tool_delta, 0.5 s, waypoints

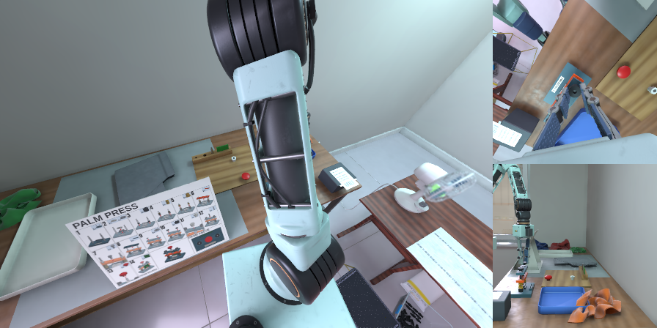R 150 585 424, 0 100 0, -96 0 30, 26. Base. Camera 736, 0 78 63, 100 0 0

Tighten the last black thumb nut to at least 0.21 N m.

R500499500500500500515
